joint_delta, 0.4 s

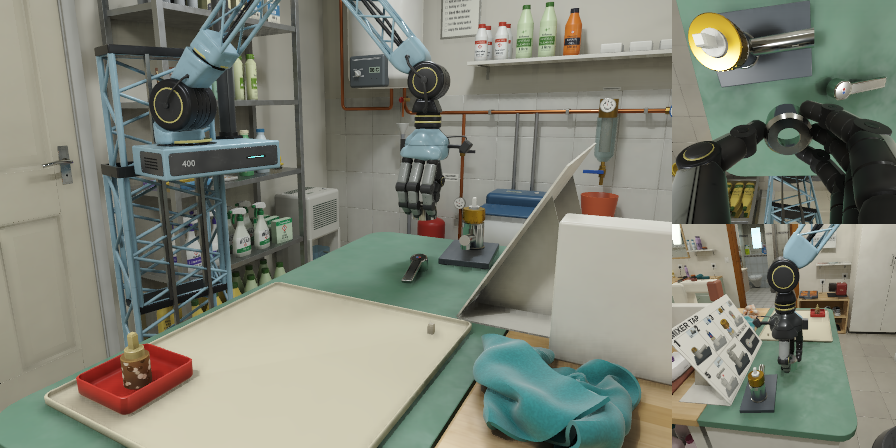R joints -28 38 -3 102 1 40 101, 667 282 983, 0 -2 -100, 23 -97 2, 51, tips 0 -33 175, 30 27 176, 0 41 178, -30 26 176. Torso joints 581. Camera 1378 -645 1216, -72 65 -23, 68 74 -2

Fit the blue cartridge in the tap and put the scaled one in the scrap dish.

R509528563367425607287485t500522493i500492498m500475494r500494498
